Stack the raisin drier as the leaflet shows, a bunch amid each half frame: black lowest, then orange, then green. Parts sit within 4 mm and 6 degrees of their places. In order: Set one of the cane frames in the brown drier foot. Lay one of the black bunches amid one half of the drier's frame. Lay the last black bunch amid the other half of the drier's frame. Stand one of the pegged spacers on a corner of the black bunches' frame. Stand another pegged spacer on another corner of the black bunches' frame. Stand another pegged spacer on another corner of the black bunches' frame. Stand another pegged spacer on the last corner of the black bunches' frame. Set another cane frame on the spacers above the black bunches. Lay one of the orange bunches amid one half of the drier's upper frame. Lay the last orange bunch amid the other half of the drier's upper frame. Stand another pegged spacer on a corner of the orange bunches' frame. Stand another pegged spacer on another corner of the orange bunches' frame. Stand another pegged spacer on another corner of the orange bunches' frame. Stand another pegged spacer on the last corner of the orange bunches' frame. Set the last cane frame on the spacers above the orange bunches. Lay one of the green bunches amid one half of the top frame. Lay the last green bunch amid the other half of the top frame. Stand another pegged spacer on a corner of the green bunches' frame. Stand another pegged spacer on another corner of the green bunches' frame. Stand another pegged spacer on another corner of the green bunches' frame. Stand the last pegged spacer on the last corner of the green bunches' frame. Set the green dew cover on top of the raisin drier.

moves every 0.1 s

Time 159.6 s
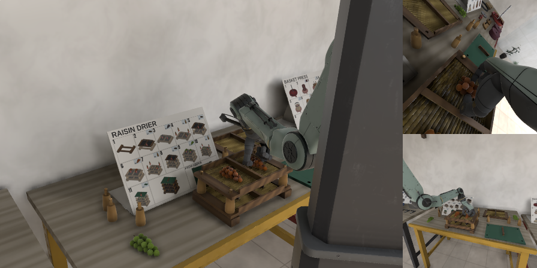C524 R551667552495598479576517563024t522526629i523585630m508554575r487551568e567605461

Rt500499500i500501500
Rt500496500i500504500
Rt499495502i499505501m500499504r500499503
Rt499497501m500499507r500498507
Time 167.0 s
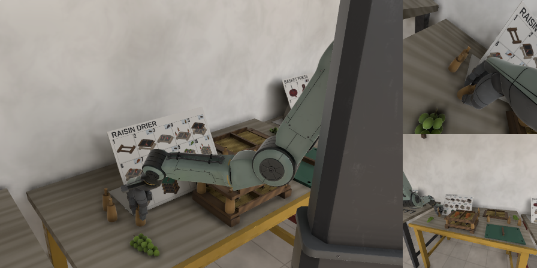C524 R450684501501600500452500588022t519534649i531575650m508575650r487548580e545604443

Rt501512497r500500496
Rm499497498
R500500500i499494498r500500497
Rm500496499r500500497
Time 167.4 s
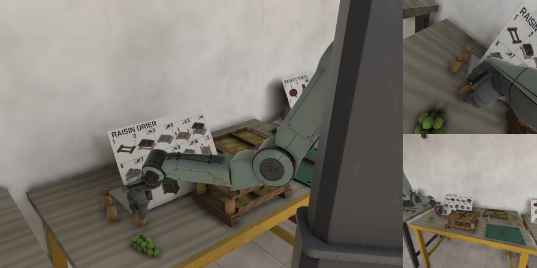C524 R450684501501600500452500588020t519536648i531575650m508576649r487549575e545604443

Rr500500497
Rr500501497
R502495500500499500500t502510498r500501497
R505486500500498500500i499493498m500496498r500501497
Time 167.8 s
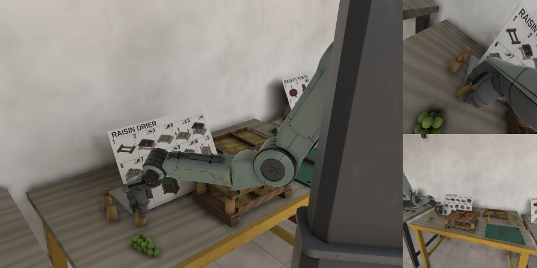C524 R451682501501600501451500587020t519536648i531575650m508576650r487550571e546605443

R514479501500496500500r500501497
R527477502500492500500t502512497m500495498
R538478503500489500500t502513497i499492498r500501498
R544478503499487500500r500501499
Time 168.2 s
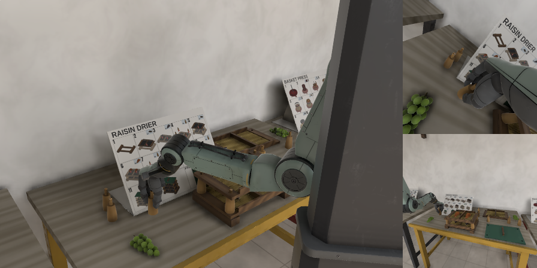C524 R464672501501600501440500580020t519536649i531575650m508575649r487551568e559609439

R548478503499486500500
R549479503500485500500
R549479503500485499500
R549478503499486499500
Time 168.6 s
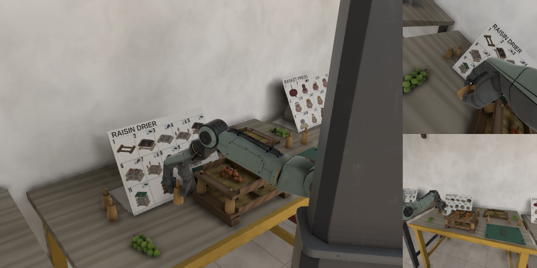C524 R485662502500600501424500565020t519536649i532575650m509575649r487551568e575612432

R548478503499486499500
R547480503500485499500
R547481504500485499500
R548481503499485499500
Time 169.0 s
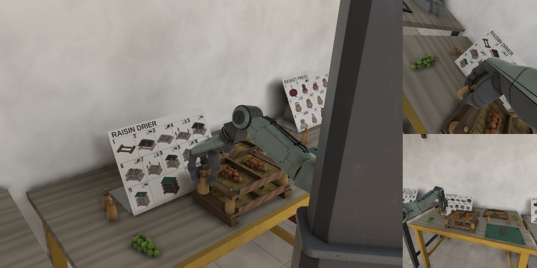C524 R506653504500600502411499546020t519536649i532575650m509575649r487551568e582612425

R548482502499486499500
R542486503500487499500
R534492503499489499500
R523501502499493499500
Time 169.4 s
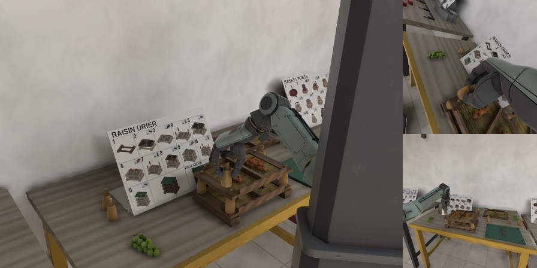C524 R523648504499600502405499530020t519536649i532574650m509575649r487551568e582612423

R513506501499496499500
R506507500
R502505500
R501503500t503513497
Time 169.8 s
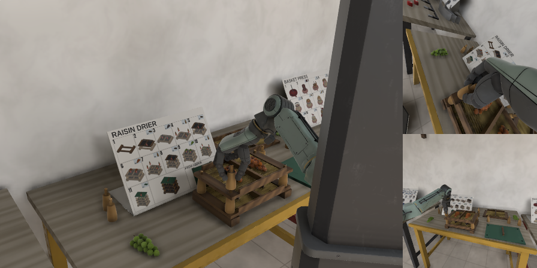C524 R526651504500600501404500527020t519536649i532574650m509575649r487551568e582612423

R500501500500500499500
hold
R500500500
hold
R500502500
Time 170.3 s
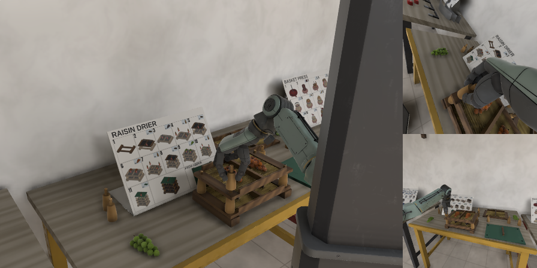C524 R526651504501600501404501527020t520536649i532575650m509575649r487551568e582612423

R500504499500501500500
R500505499
R500505500
R500505500
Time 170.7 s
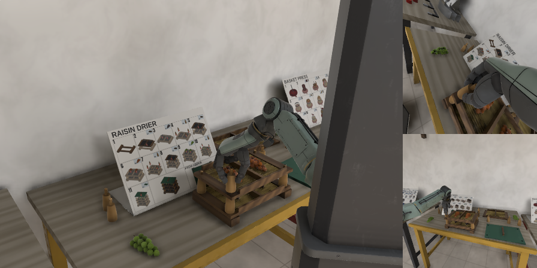C524 R526653504501600501404501528020t520536649i532575650m509575649r487551568e583612422

R500506500
R500506501
R500505501
R500504500i498491497
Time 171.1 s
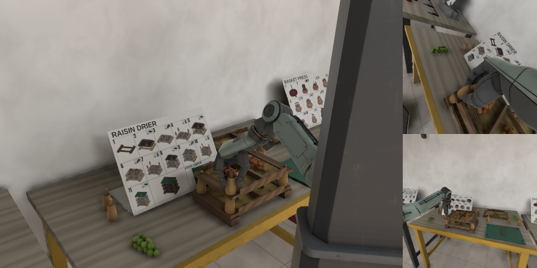C524 R526655505501600501404500528020t520536649i532574650m509575649r487551568e583612422

hold
hold
R500500500
hold
hold
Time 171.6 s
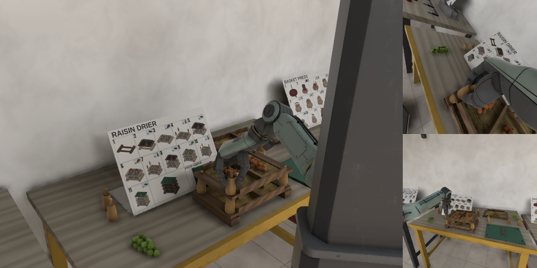C524 R526655504501600501404501528020t520536649i531574650m508575649r487551568e583612422

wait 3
Rt502507498i499496498m500498499
R500499499t500501500i500499500m500499500
Rt500499500i500501500m500501500
hold
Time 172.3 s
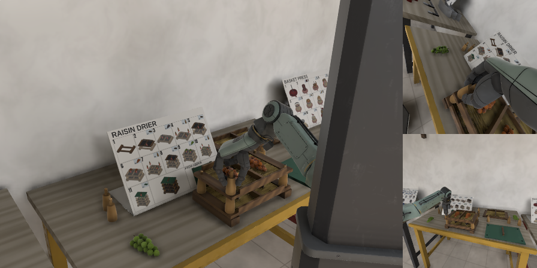C524 R526655504501600501404501528023t520534649i532576650m509576649r487551568e583612422

Rt500499500i500501500m500501500
Ri500501500m500501500
Rt500496500i500505500m500505500
R500498500t500493500i499509500m500508500r500498505
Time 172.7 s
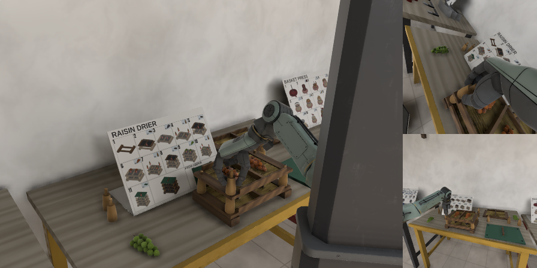C524 R526655504501600501404501528029t520531649i532579650m509580649r487551568e583612422

R500490500t500495500i499507500r500497508
R498479501r500497508
R491466502501500500500r500499506
R483459504r500500504
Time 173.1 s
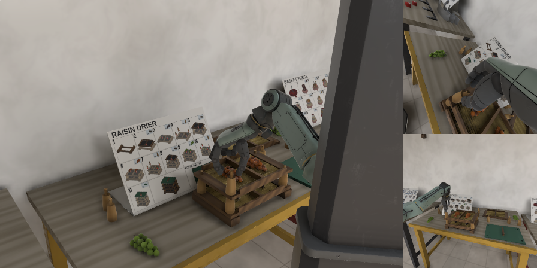C524 R523644505501600502404500528038t520528649i531585650m509585649r487548578e582612424

R471464505501500499500
R460473506502500499500
R452483506503500500500r500500501
R449491505503500500500
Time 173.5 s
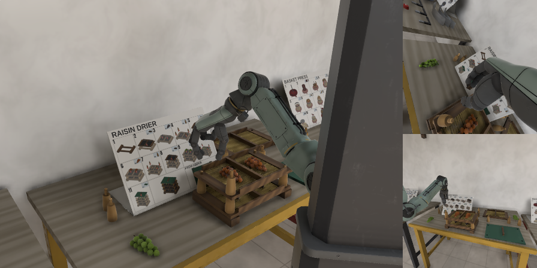C524 R505633508502600506404501528038t520527649i531585650m509585649r487548579e576612435

R448499505503499500500
R448504506503499500500
R449506507504500500500
R449507508504500500500
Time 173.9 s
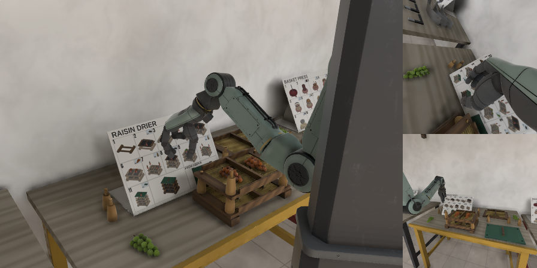C524 R482635511505599510404501528038t520527649i531585650m509585649r487548580e566610444

R448507507504500500500
R447506507504500501500
R448505507504500501500
R449505506504500500500
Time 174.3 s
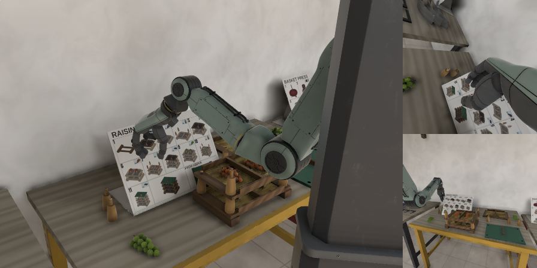C524 R459637514506599515404501528038t520528649i531585650m509585649r487548580e552605451

R450505506504500500500
R449505506503500501500
R448505508503499501500
R449505509504499500500
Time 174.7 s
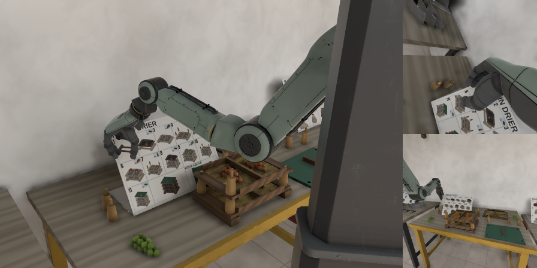C524 R436639517507598519404501527038t520528649i531585650m509585649r487548580e536597457

R454504508504500500500
R460504506504500501500
R471503505
R483503504
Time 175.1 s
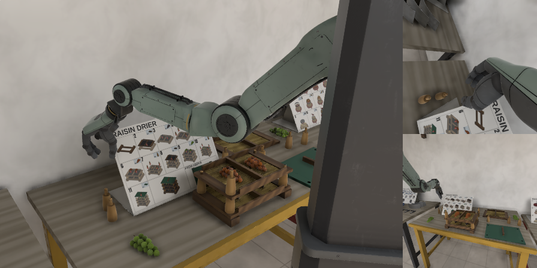C524 R421640520507597523404501528038t520528649i531585650m509585649r487548580e522586461

R493502502501500501500
hold
hold
hold
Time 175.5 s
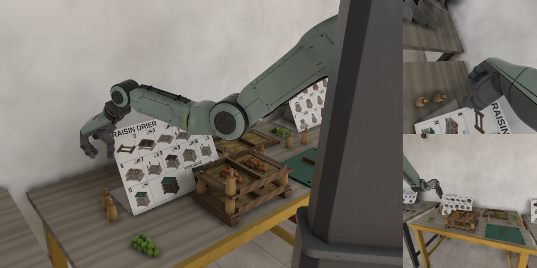C524 R420641520507597524404500528038t520528649i531585650m509585649r487548580e521584462

hold
hold
R501501501
hold
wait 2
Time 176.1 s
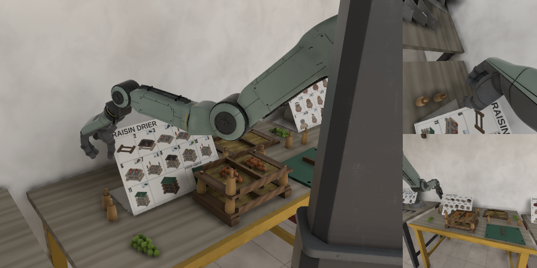C524 R420641520507597524404500528038t520528649i531585650m509585649r487548580e521584462

R500502500
R500507500e499506500
R500514500e499515500
R500521500e500520500
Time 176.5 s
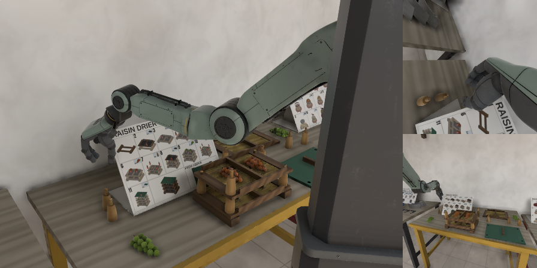C524 R420646520507597524404500528038t520528649i531585650m509585649r487548580e521587462

R500525500e500520500
R500523500e500519500
R500518500e500519500
R500518500e500519500
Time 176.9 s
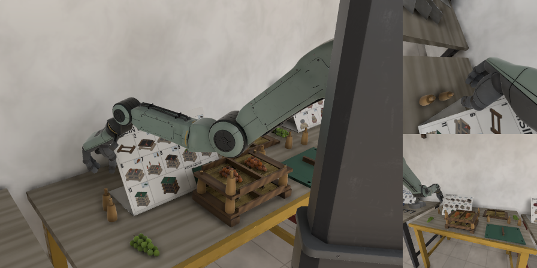C524 R420655520507597524404500528038t520528649i531585650m509585649r487548580e521596462

R500519500e500519500
R500519500e500519500
R500518500e500519500
R500518500e500519500
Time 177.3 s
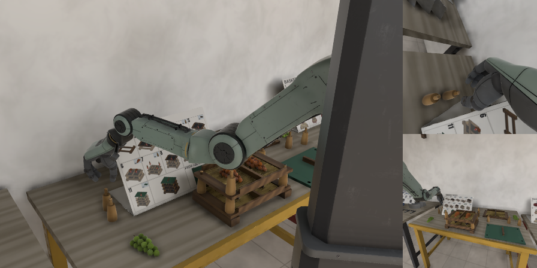C524 R420664520507597524404500528038t520528649i531585650m509585649r487548580e521604462

R500517500e500520500
R500514500e500521500
R500507500e500513500
hold
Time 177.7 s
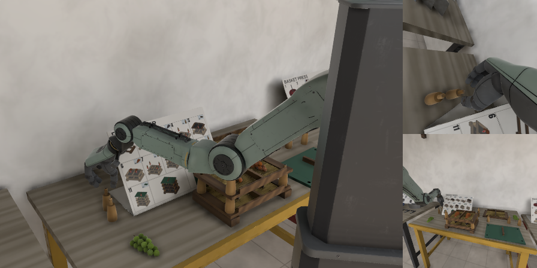C524 R420669520507597524404500528038t520528649i531585650m509585649r487548580e521612462

hold
hold
hold
R500511499
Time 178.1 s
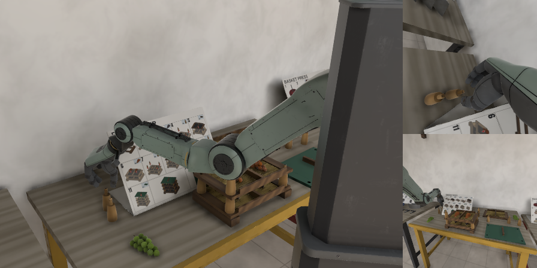C524 R420669520507597524404500528038t520528649i531585650m509585649r487548580e521612462

R500521498
R500527499
R499526500500500500500
R500522500
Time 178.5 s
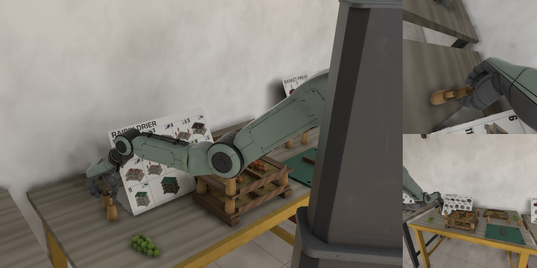C524 R419680520507597524404501528038t520528649i531585650m509585649r487548580e520611462

R500515500
R501510500
R500506500
hold
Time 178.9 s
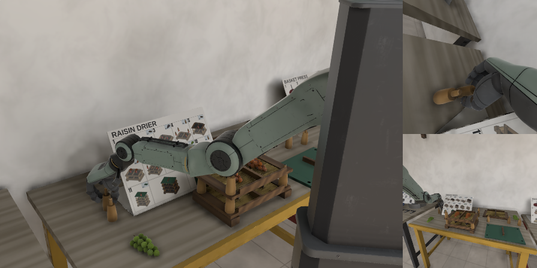C524 R420684520507597524404500528038t520528649i531585650m509585649r487548580e519610463

hold
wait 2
Rt500505500i500496500m500497501
Rt500506500i500494500m500496501
Rt500506500i500494500m500495500
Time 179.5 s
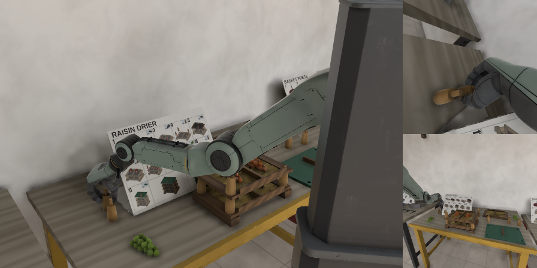C524 R419684520507597524404500528029t520532649i531580650m509582650r487548580e519610463

Rt500506500i500494500m500494500
Rt500505500i500494500m500494500
Rt500505500i500494500m500494500
Rt500502499i500498499m500498499
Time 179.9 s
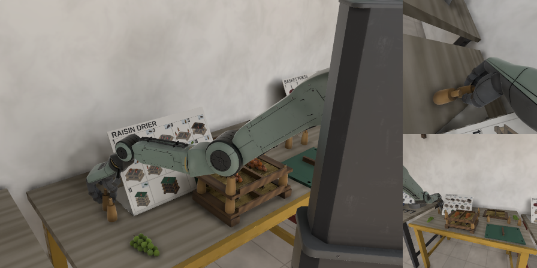C524 R419684520507597524404500528022t520535650i531575651m509576651r487548580e519610463

Rt500508497i499497498m499497498r500500499
Rt501513496i499495498m499496498r500500496
Rt501515496i499493498m499494498
Rm500494498r500500496
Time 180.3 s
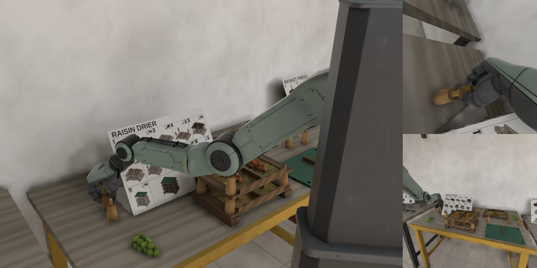C524 R419684520507597524404500528020t519537648i531576650m508576650r487548576e519610463

Rr500500497
Rr500500497
Rr500501497
Rr500501497
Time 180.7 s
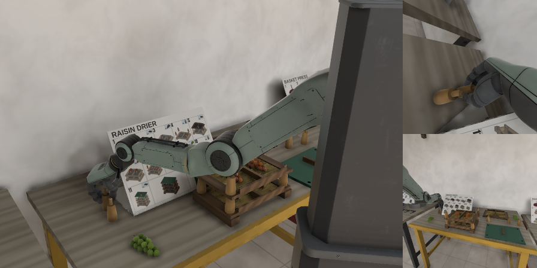C524 R419684520507597524404500528020t519537649i531576650m508576650r487549572e519610463

hold
Rr500501497
hold
R500499500
Ri498492498r500502499
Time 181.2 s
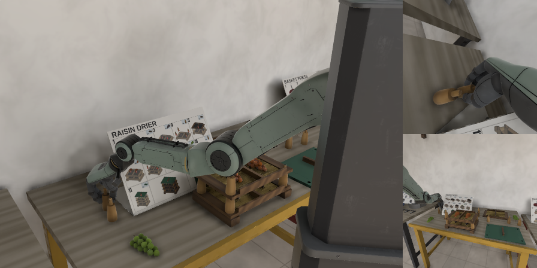C524 R419684520507597524404500528020t519537649i531576650m508576650r487550569e519610463

hold
hold
R500488500
R501475499
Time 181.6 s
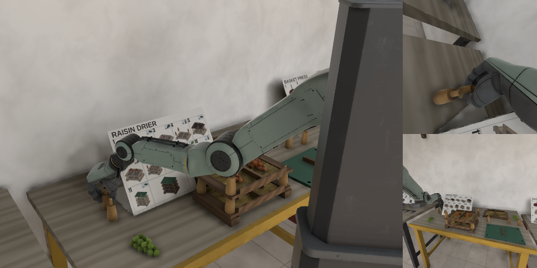C524 R419682520507597524404500528020t519537649i531576650m508576650r487552568e519610462

R501460500
R501451500
R501446500
R503446500
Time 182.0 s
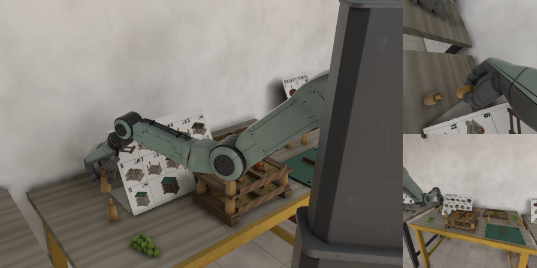C524 R420662520506597524404499528020t519537649i531575650m508576650r487552568e521612461

R509448499500501499500
R519453498500502499500
R533467495499503499500
R544481493499504499500
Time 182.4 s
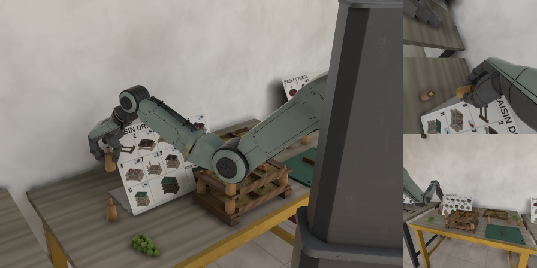C524 R428643518507597524405499530020t519537649i531575650m508576650r487552568e524615461

R550494494500505499500
R552501496500505499500
R554504498499505498500
R556505501499505498500
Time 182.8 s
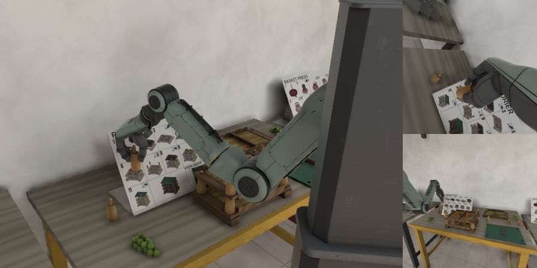C524 R451642516508597524407499537020t519537649i531575650m508576650r487552568e539626455

R556505505500505499500
R555505509500505499500
R553504515499505498500
R550504520499505498500
